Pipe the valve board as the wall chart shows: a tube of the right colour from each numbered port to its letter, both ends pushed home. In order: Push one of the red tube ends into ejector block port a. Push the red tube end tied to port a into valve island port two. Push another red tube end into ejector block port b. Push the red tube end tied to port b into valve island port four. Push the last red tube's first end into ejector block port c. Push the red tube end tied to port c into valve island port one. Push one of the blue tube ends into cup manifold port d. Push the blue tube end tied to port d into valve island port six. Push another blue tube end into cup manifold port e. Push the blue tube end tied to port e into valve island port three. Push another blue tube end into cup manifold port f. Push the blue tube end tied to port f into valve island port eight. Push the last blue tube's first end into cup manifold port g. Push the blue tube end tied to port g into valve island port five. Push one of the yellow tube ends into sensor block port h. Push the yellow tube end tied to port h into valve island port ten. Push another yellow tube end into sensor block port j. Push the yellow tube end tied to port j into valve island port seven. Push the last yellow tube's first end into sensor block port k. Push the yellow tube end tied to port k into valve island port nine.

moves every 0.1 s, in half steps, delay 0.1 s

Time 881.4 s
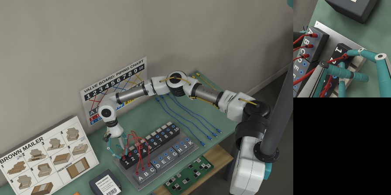C548 R462870484522592469447539575049t500553654i517510699m482510700e531780523

R477430542514500510500
R482418560519502511500
R510424587517510501500
R541442612513524487500
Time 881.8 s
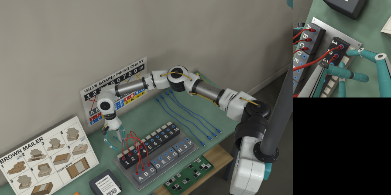C548 R459859494517596477446529579049t500553654i517510700m483510700e533771527

R569464622518542476500
R581478619530554473500e542468542
R587486606540560473500e541458537
R586490594546562475500e540460531
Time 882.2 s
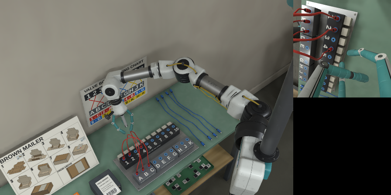C548 R470854513524595482469525592049t500553654i517510700m483510700e539768533

R587492584545564477500
R586496575546564479500
R585498571543564481500
R584498565540564481500
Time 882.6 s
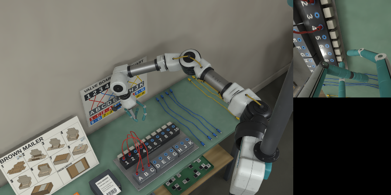C548 R485854529533594497508501600049t500553654i517510700m483510700e546761539

R587500560536566481500
R589502554534568482500
R591502547534570482500
R593504542531572482500
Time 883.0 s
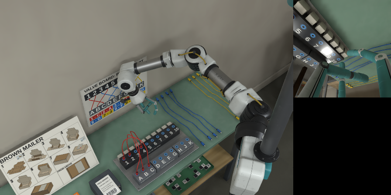C548 R500854540542591502544478587049t500553654i517510700m483510700e553759544

R595504535529574483500e547500527
R598506529528574481500
R601506519526578481500
R606508511521582477500
